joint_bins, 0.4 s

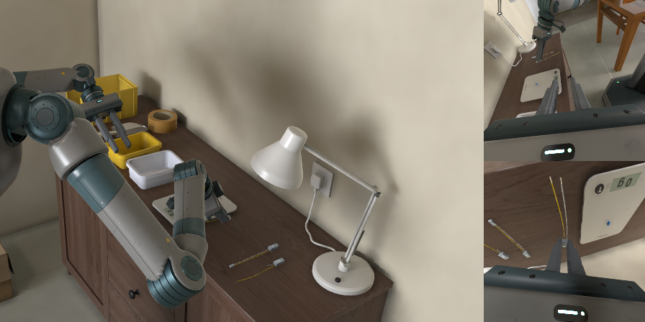R joints -33 44 28 131 27 -75 77, 399 -582 70, 52 -30 -80, 80 49 34, 13. L joints 68 0 -77 67 -61 72 -85, 508 -249 191, -55 -64 -54, -69 71 -14, 30. Torso joints 770. Camera -1080 -758 1114, 86 8 -50, 14 -99 8

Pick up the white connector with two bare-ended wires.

147 120 132 136 167 105 160 0 93 116 137 112 137 103 122 60 128
